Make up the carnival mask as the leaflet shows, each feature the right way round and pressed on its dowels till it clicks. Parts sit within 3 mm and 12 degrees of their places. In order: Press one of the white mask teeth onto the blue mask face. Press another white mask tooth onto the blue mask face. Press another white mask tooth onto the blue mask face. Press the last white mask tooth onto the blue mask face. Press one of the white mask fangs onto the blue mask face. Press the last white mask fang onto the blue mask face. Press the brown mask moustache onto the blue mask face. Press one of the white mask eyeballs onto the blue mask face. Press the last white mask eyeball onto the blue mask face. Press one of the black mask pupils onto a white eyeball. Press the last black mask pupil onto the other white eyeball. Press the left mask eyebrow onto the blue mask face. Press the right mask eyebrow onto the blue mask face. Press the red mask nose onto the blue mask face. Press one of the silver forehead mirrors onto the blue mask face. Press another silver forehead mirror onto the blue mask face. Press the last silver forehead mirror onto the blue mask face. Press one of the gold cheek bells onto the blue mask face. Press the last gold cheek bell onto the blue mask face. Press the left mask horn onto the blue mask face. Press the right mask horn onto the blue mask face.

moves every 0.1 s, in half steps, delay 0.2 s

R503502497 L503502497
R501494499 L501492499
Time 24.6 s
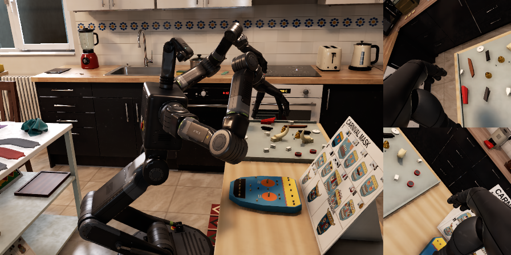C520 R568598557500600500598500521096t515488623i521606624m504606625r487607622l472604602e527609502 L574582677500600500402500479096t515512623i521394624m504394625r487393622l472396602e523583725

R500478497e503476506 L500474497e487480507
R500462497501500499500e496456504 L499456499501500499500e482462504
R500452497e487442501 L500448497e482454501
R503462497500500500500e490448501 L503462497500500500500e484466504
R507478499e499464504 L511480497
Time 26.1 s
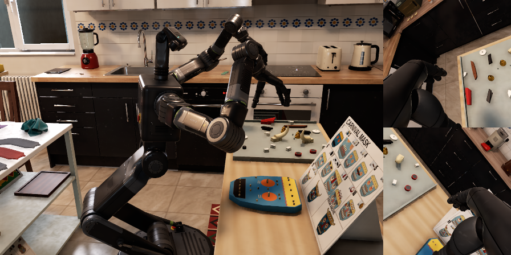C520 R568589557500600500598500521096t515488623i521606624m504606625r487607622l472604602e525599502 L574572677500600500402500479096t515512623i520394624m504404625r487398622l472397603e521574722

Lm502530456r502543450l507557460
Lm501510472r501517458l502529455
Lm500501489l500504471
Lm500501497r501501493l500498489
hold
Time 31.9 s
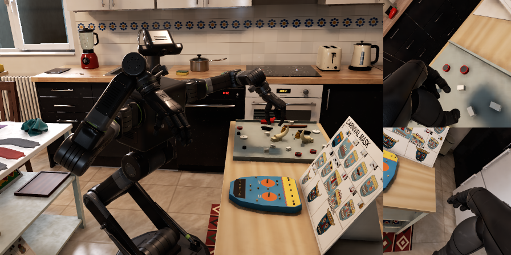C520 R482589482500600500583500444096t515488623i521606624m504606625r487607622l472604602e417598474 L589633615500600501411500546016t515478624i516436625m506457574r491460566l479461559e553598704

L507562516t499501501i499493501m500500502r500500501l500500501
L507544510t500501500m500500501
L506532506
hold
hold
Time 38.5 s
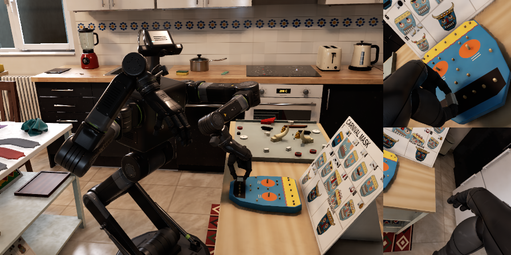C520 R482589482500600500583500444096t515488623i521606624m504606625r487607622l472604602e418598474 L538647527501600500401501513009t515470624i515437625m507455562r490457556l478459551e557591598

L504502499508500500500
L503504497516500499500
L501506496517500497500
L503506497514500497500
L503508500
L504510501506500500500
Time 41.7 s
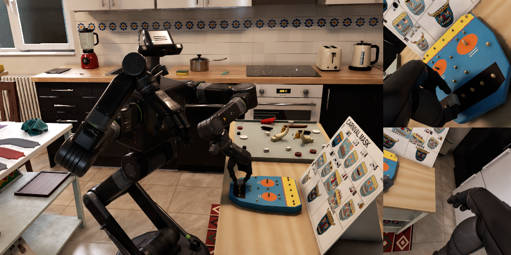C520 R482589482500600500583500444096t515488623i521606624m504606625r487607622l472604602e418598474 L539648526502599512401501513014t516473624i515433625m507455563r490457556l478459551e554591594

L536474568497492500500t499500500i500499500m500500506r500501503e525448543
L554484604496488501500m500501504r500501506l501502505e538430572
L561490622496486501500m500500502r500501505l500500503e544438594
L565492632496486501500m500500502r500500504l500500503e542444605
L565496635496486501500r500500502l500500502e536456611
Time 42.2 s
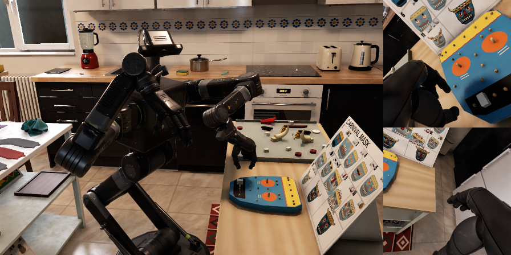C520 R482589482500600500583500444096t515488623i521606624m504606625r487607622l472604602e418598474 L548641546501600508400501505016t515474624i515432626m507456569r490459563l478460556e562579609

L567498631496486501500m500500502r500500502e530472616
L568500632496484501500m499500502l500500501e526488623
L565506629496486501500l500500501e520500629
L564510628496486501500m500500502r500501501e510506630
L560510621496486501500e499508624
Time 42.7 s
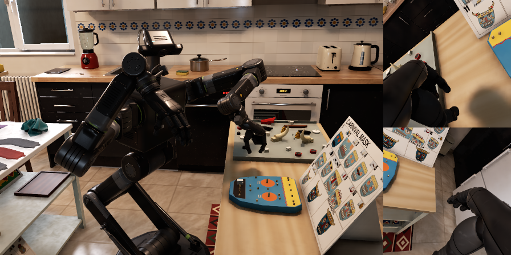C520 R482589482500600500583500444096t515488623i521606624m504606625r487607622l472604602e417599474 L562641574500600504400500495016t515474624i515431626m506456572r490459565l478460558e571575641

L557514612497486500500
L550516597497488500500m500501501l501501501
L545518585497490500500
L536520568
L526518553500496500500m500500501
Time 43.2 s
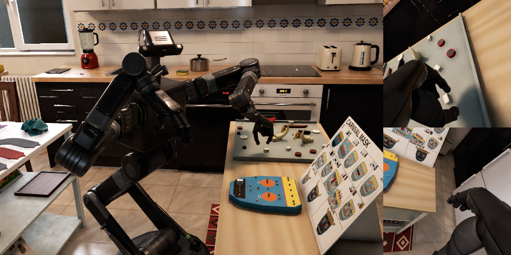C520 R482589482500600500583500444096t515488623i521606624m504606625r487607622l472604602e417599474 L574644599500600501401500485015t515474624i515431626m506456574r490460566l479461560e569580671

L521516536500496500500
L515512524
L508508511
hold
hold
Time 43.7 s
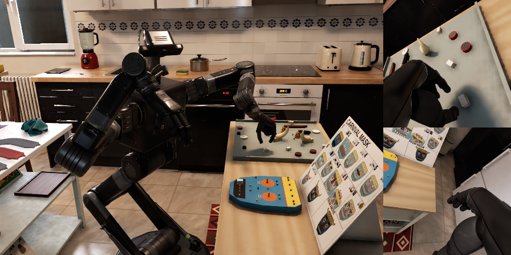C520 R482589482500600500583500444096t515488623i521606624m504606625r487607622l472604602e417599474 L578646608500600500402500482015t515474624i515431626m507457574r490460566l479461560e566584681

hold
L506516494e507492482
L507530487e512494472
L507538485499500499500
L504538487
L504530493
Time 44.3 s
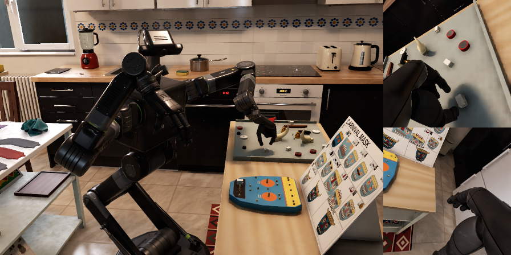C520 R482589482500600500583500444096t515488623i521606624m504606625r487607622l472604602e417599474 L578651606500600500402500482015t515474624i515431626m507457574r490460566l479461560e568585678

L503522497
L504512499
L503506500
hold
hold
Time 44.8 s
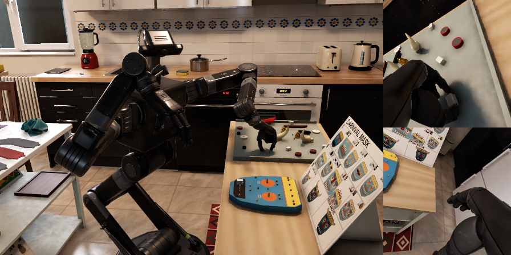C520 R482589482500600500583500444096t515488623i521606624m504606625r487607622l472604602e417598474 L579655605500600500402500482015t515474624i515431626m507457574r490460566l479461560e569586676

Lt500495500i500505500
L501504501
L501504501501498501500t500495500i500506500
Lt500496500i500506500
Lt500498499i500504499
Lt500494498i501507497m500500498r500499498l500499498
L503498500t500492497i501509497m500500497r500500497l501500497
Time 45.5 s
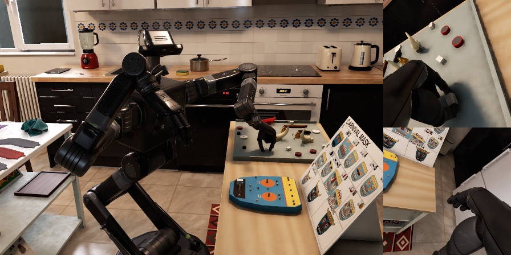C520 R482589482500600500583500444096t515488623i521606624m504606625r487607622l472604602e417599474 L578655605500600500402500481009t515470625i515436626m507457574r490460566l479461560e569586676

L503490500i501507498m500500497r500500497l501500497
L503472500t501491498i501508498m500500497r500500497l501500497
L503460500m500500497r500500497
L504466501m500500497r500500497l500500498
Lm500500497r500500497l500500498
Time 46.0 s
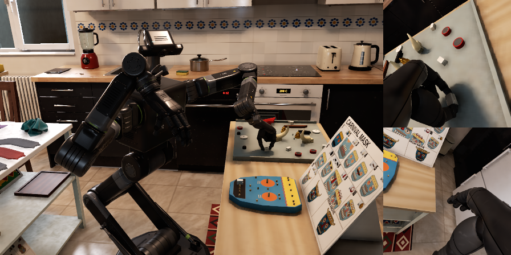C520 R482589482500600500583500444096t515488623i521606624m504606625r487607622l472604602e417599474 L578652605500600500402500481008t515470624i515437625m507456571r490460562l479461556e568585677

hold
L504502499m500500497r500499497l500499498
hold
L499496490499502501500m500500497l500499498
L490486476499504501500m500500497r499499499l500499499e506476466
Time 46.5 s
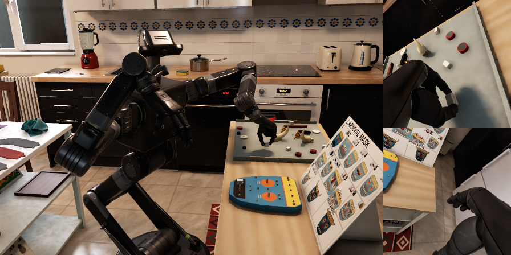C520 R482589482500600500583500444096t515488623i521606624m504606625r487607622l472604602e417599474 L578648605500600500402500481008t515470624i515437625m507456566r491459558l479460552e568584677

L478478449500506500500
L465474422500510500500
L454474396500512500500m500499499r500499499l500499499
L449476382500514500500e511462357
L443480376500514500500e503462352
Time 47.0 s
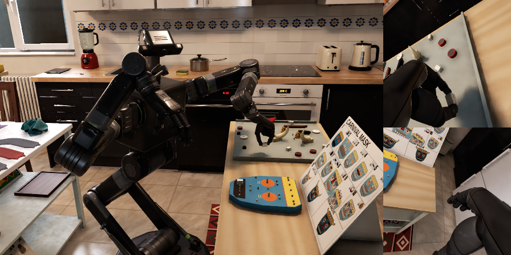C520 R482589482500600500583500444096t515488623i521606624m504606625r487607622l472604602e417598474 L572643591500600500401500487008t515470624i515437625m507456563r490458557l478459551e571579663

L443482374499514501500e489466349
L440484371499516501500
L442488372499516501500
L439492372500516500500
L442496372499514501500e452496362
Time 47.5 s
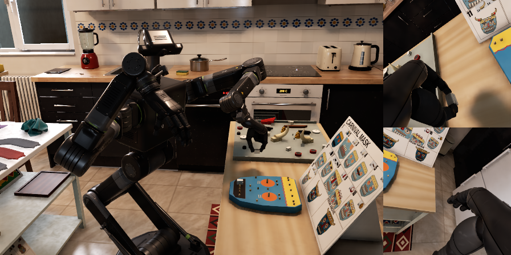C520 R482589482500600500583500444096t515488623i521606624m504606625r487607622l472604602e417598474 L556638558500600500400500500009t515470624i515437625m507455562r490458556l478458551e569574631

L444504378499514501500e445498372
L449508388499514501500
L454514399499514499500
L463520413499512499500
L471530430497508500500e458540426
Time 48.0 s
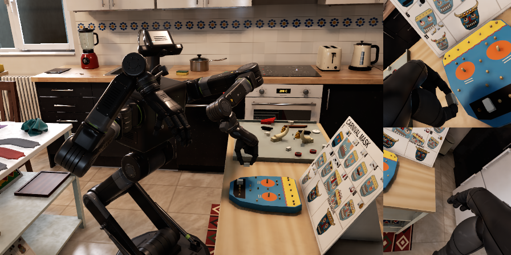C520 R482589482500600500583500444096t515488623i521606624m504606625r487607622l472604602e418598474 L542639531500600501401500512009t515470624i515437625m507455562r490458556l478458551e558575605

L479536450499506501500e471552445
L489536472e482554462
L497528486e486544472
L501520496
hold
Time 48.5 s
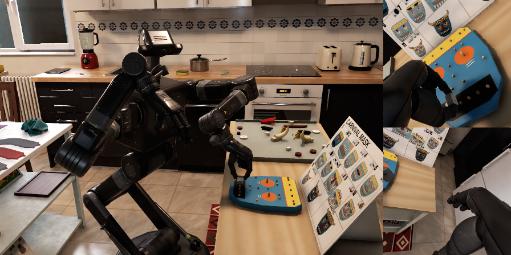C520 R482589482500600500583500444096t515488623i521606624m504606625r487607622l472604602e418598474 L538646522500600501401499515009t515470624i515437625m507455562r490458556l478458551e554586595

hold
hold
L501506501
L500512500e490516487
L500514500e490526484
L503514500e490528484
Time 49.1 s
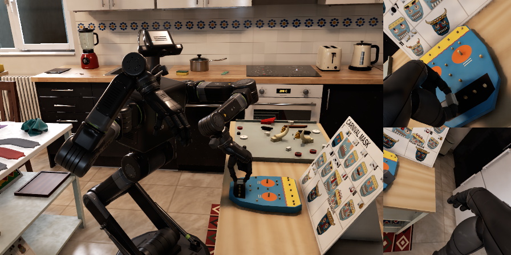C520 R482589482500600500583500444096t515488623i521606624m504606625r487607622l472604602e418598474 L538647522500600500401500515009t515470624i515437625m507455562r490458556l478458551e554589595

L504512501
L504510501
hold
hold
hold
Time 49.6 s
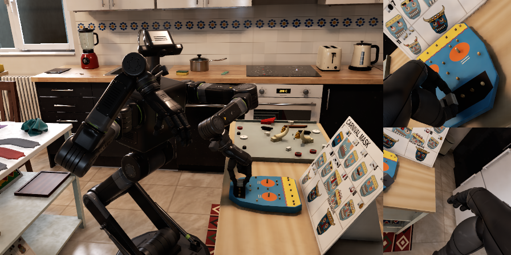C520 R482589482500600500583500444096t515488623i521606624m504606625r487607622l472604602e418598474 L538650522500600500401500515009t515470624i515437625m507455562r490458556l478458551e555593594

L503510500t501490497i502510497r500499500
L503518500t501486496i502514496
Lt501485496
hold
L503500500
